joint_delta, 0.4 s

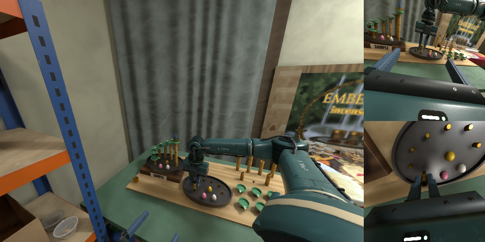R joints 85 73 -94 103 -94 82 -87, 426 -387 69, 0 0 -100, -89 -46 0, 17. L joints 28 22 -73 111 154 7 59, 344 -156 111, 33 -94 7, -94 -34 0, 110. Torso joints 358. Base. Head -38 18. Camera 103 -57 530, 75 -58 -31, -61 -79 0

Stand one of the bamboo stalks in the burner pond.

R492496497490497490494497
